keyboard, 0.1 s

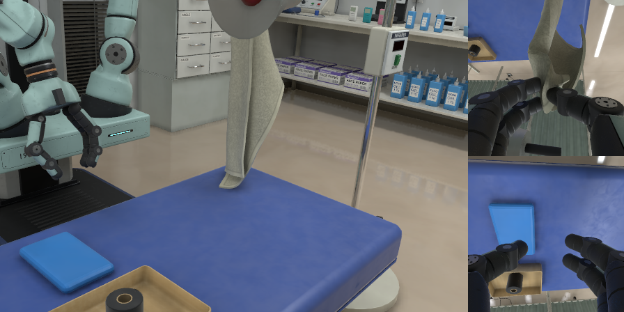R -311 396 925, 31 94 -15, 67 -11 73, 49, tips 0 -37 177, 15 35 178, -15 35 178. L 42 99 1291, 35 74 -58, 76 14 64, 2, tips 0 12 175, 15 -13 176, -15 -13 177. Camera 569, 2 36 93, 100 -7 0

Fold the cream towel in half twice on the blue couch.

R> a1 L> x2
